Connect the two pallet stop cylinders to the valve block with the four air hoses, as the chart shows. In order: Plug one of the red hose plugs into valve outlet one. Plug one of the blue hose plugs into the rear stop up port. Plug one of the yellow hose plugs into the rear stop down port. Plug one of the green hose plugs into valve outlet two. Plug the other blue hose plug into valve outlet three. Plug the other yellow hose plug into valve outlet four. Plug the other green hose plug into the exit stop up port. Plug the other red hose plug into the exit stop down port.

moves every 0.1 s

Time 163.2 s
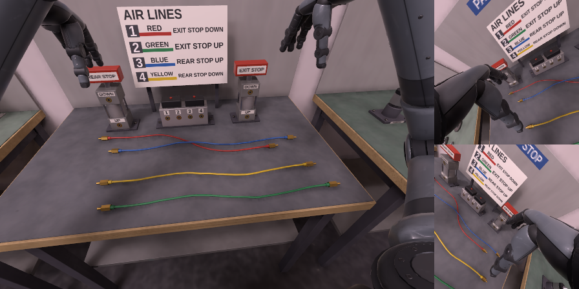C542 R548530365500600500469500595096t517487622i529606624m506607625r482607621e597555311 L429535354501600500532500405096t517513622i529394623m506393625r482393621e400553281 E482542

hold
Lm500502500
Lm500519499r501511502
Lm500544486r504542495
Li500501500m500556464r505564468
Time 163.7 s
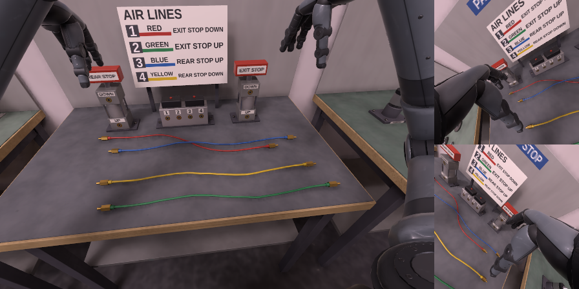C542 R548530365500600500469500595096t517487622i529606624m506607625r482607621e597555311 L429535354501600500532500405087t517513622i529394623m506424618r484420621e400553281 E482542

Lm500544457r504554450
Lm500521467r501527455
hold
Lm500502493r500501492
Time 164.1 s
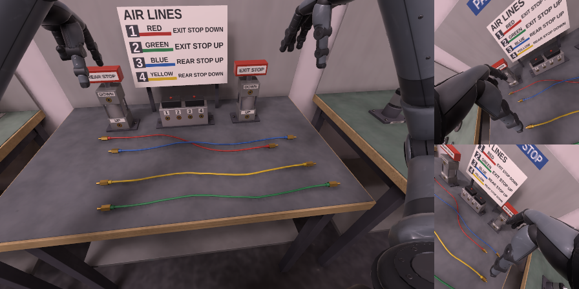C542 R548530365500600500469500595096t517487622i529606624m506607625r482607621e597555311 L429535354501600500532500405071t517513622i529395624m506456579r487461571e400553281 E482542

Lm500500495r500500495
Lr500499496 B500500494
B500500479
R501500500 L501500500 B500500460
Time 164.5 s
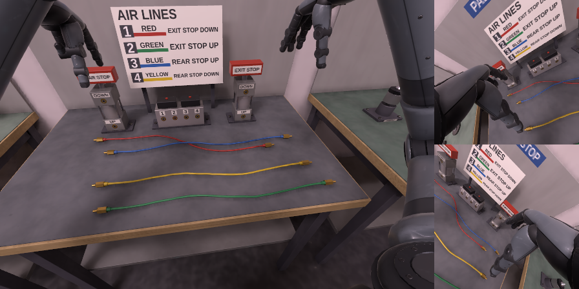C542 R548530365500600500469500595096t517487622i529606623m506607625r482607621e596555312 L429535354501600500532500405071t517513622i529395624m506456575r487460567e400553280 E482542

R504500500 B500500447
L505499501 B500500445
R502500499 B500500454
B500500470
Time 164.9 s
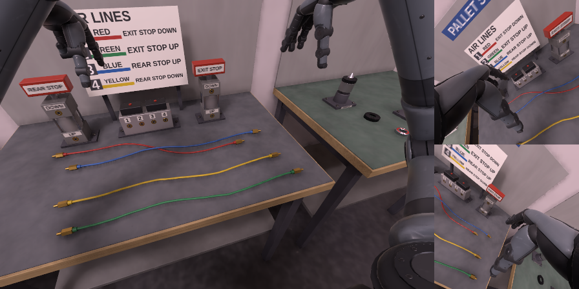C542 R548531365499600500469500595096t517487622i529606623m506607625r482607621e595555312 L429535355500600500532500405071t517513622i529395624m506456575r487460567e399553280 E482542

R496499499 L495500498
R495499500
hold
hold
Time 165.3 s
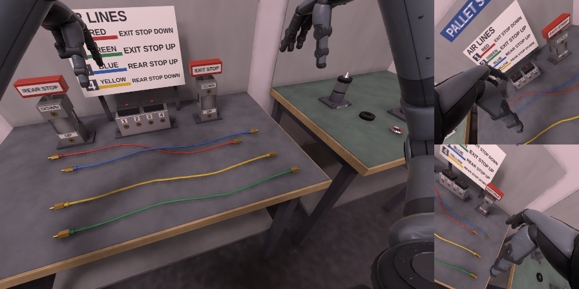C542 R548530365500600500469500595096t517487622i529606623m506607625r482607621e597555311 L429535354501600500532500405071t517513622i529395624m506456575r487460567e401553281 E482542

hold
hold
hold
hold
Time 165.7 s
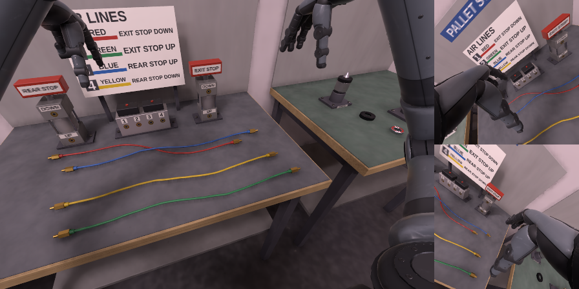C542 R548530365500600500469500595096t517487622i529606623m506607625r482607621e597555311 L429535354501600500532500405071t517513622i529395624m506456575r487460567e400553281 E482542

E504500
E522500
E548500
E566501
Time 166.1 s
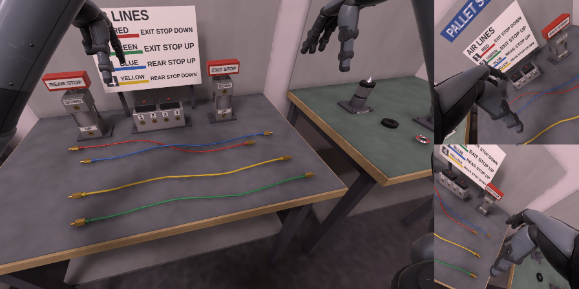C542 R563530358500600500481500598096t517487622i529606623m506607625r482607621e606555299 L444535362501600500521500402071t517513622i529395624m506456575r487460567e407553293 E489542

E565501
E543500
hold
hold
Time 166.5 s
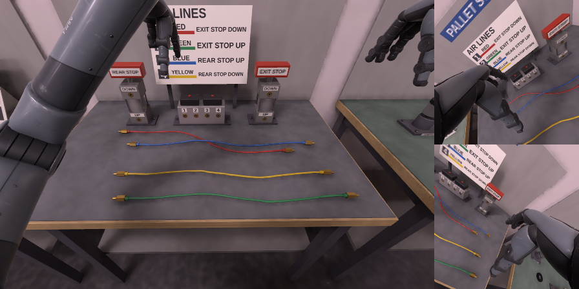C542 R586530344500600500499500600096t517487622i529606623m506607625r482607621e616555278 L469535370501600500502500400071t517513622i529395624m506456575r487460567e420553309 E500542

hold
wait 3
L499501501t500497501i499505502
L498502501500500501500t500493502i499508502e494497498
L494505502500500502500t500489501i499509501e489495496
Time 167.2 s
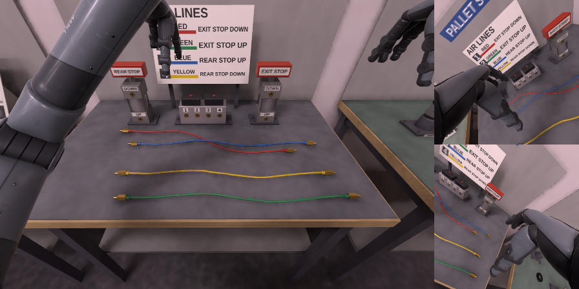C542 R586530344500600500500500600096t517487622i529606623m506607625r482607621e616555277 L469535370499600500502500400064t517509623i528401625m506456575r487460567e419552309 E500542

L491507503501500502500t500489501i499508500e487497495
L490510504501500503500t500489500i499509499e485496494
L489513505501499504500t500495501i500505501r500500499e483494493
L487515507501499505500t500499500i500501500r500500499e482495491
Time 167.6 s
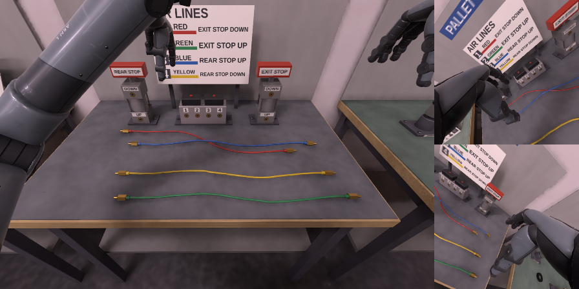C542 R586530344500600500500500600096t517487622i529606623m506607625r482607621e617555277 L464540373494600501503501400048t517498624i527410625m506456575r487460567e412550306 E500542

L485517508501500505500t500495500i500504500r500499500e482495491
L483519509501500506500t500491499i499509499r500500501
L480522510502499507500t500490500i499510500
L479524511502499508500t500490500i499512500
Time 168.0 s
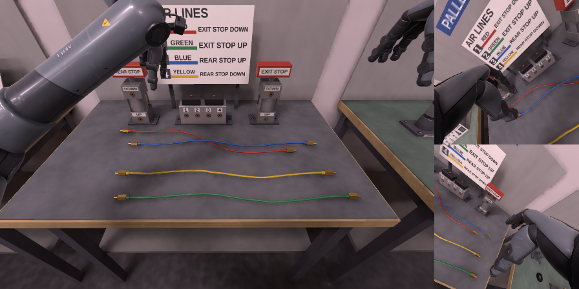C542 R586530344500600500500500600096t517487622i529606623m506607625r482607621e617555277 L456549377484599503503504400035t517489624i527418625m506456575r487460567e406550302 E500542

L478525513502499508500t500490500i499512500
L477527514502499509500t500492500i500507500
L477528514502499509500t500493500i500506500
L477528514502499508500t500499500i500506499r500500499
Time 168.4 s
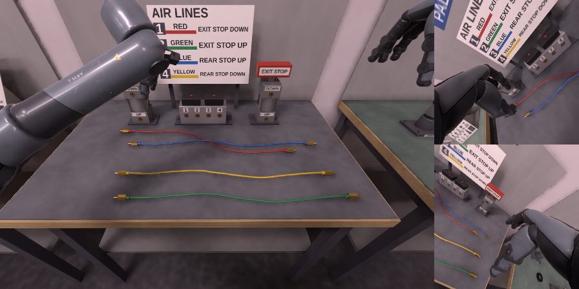C542 R586530344500600500500500600096t517487622i529606623m506607625r482607621e617555277 L446560383471596505504507400021t517480624i526429625m506456575r487460567e402554299 E500542

L477528513502499508500t501490498i499516496m500500497r500500497
L477528513502500509500t500498500i500501500m500500501r500500499
L476528513502500509500t500493499i500503500m500500499e492505493
L476528512502499508500t499502501i501492502m500500502
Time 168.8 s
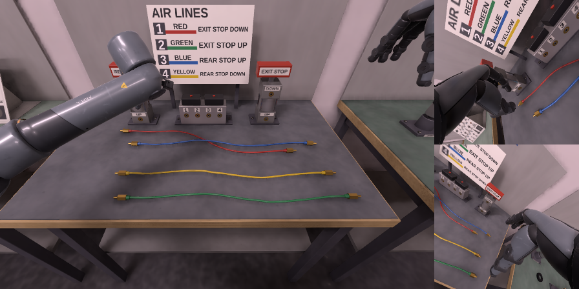C542 R586530344500600500500500600096t517487622i529606623m506607625r482607621e617555277 L435572389459591507504510401013t517475623i525435624m506456574r487460566e399558296 E500542

L477527512502499508500r500500501
L477527512502499509500
L477527513502499509500t500502500
L477527513502499509500i500499500
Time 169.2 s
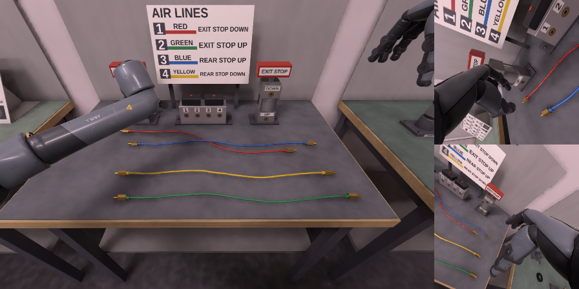C542 R586530344500600500500500600096t517487622i529606623m506607625r482607621e617555277 L424584395447584509504513401017t517477624i526430625m506456575r487460567e397561295 E500542

L478528512502499508500
L479526512502500508500
L479524512502500508500
L480522511502500507500
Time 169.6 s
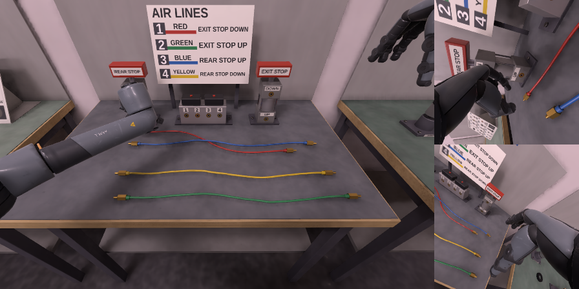C542 R586530344500600500500500600096t517487622i529606623m506607625r482607621e617555277 L415595400437577510503515401018t517478624i526430625m506456575r487460567e398565294 E500542

L482520510502500506500e502504500
L485518508502500505500
L487515507501500504500
L490512505501499503500
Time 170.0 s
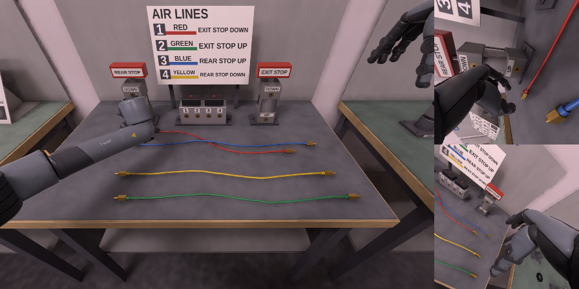C542 R586531344500600500500500600096t517487622i529606623m506607625r482607621e617555277 L408602404432572511502517402018t517478624i526430625m506456575r487460567e399568295 E500542

L493507504501500503500
L495505502
L496503501500500501500
hold
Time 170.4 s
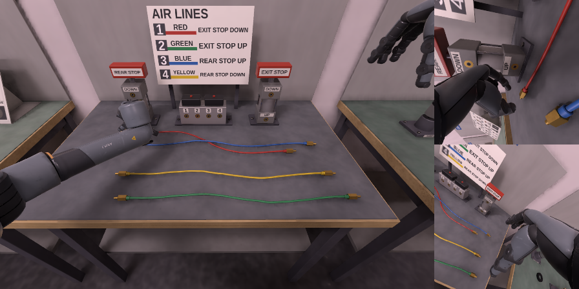C542 R586531344500600500500500600096t517487622i529606623m506607625r482607621e617555277 L406605405430570511502518402018t517478624i526430625m506456575r487460567e400569295 E500542

L500500501
hold
hold
L500501501
L500503502500499500500
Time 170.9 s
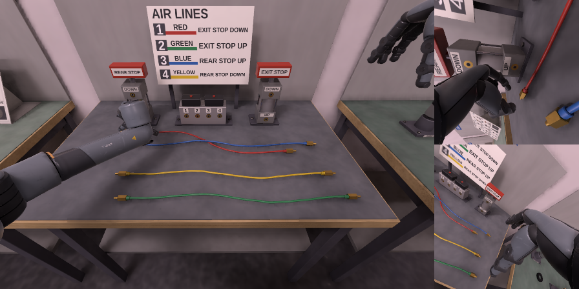C542 R586531344500600500500500600096t517487622i529606623m506607625r482607621e617555277 L406605405430570511502518402018t517478624i526430625m506456575r487460567e400569295 E500542

L500506504500498500500
L499509506499498500500t500499500
L499512505i500501500
L501512503499499500500
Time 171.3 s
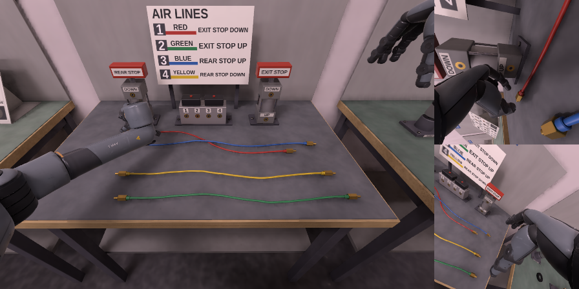C542 R586531344500600500500500600096t517487622i529606623m506607625r482607621e617555277 L406609407429570509504517402018t517477624i526430625m506456575r487460567e404571297 E500542

L501512501
L501511501
L499508500
L499505500
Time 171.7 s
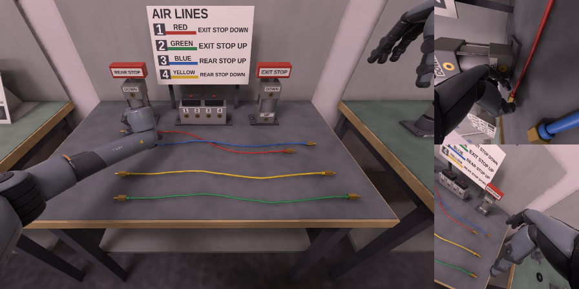C542 R586531344500600500500500600096t517487622i529606623m506607625r482607621e617555277 L406613408429570508505516401017t517477624i526431625m506456575r487460567e406573297 E500542

L500503500
hold
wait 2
Lt501495500i500504500
hold
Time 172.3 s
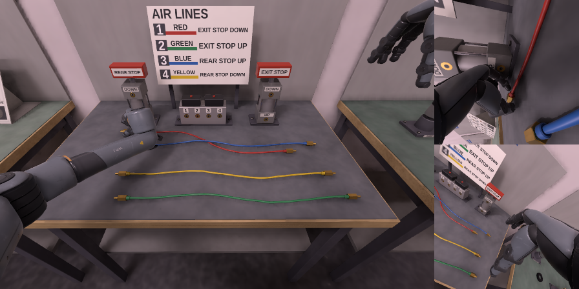C542 R586531344500600500500500600096t517487622i529606623m506607625r482607621e617555277 L406614408429570508505516401016t516476624i525431625m506456575r487460567e406573298 E500542

Li500504500
Lt501494499i500506499m500500499r500500499
Lt501489497i499511497m500500497r500500497
Lt501493498i500507498
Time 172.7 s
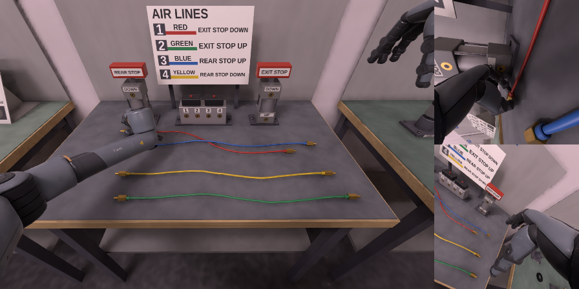C542 R586531344500600500500500600096t517487622i529606623m506607625r482607621e617555277 L406614408429570508505516401005t517469623i525438624m506456574r487460566e406573298 E500542

Lt501492498i500508498m500500497r500500497
Lt501491498i499509497m500500497r500500497
Lm500500497r500500497
Lt502490497i499510496m500500497r500500497
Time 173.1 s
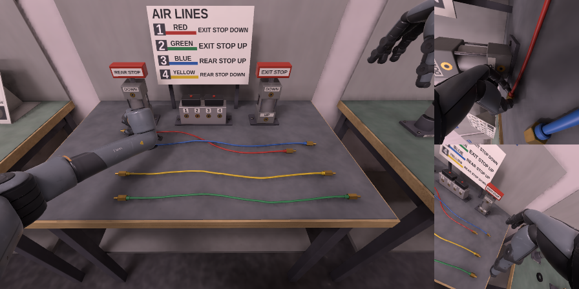C542 R586531344500600500500500600096t517487622i529606623m506607625r482607621e617555277 L406614408429570508505516401002t516467622i525440624m506456570r487460562e406573298 E500542

Lt502489497i499511496m500500497r500500497
Lt503488497i499512496m500500497
Lm500500497r500499498
Lt503487496i499513495m500500497r500499498
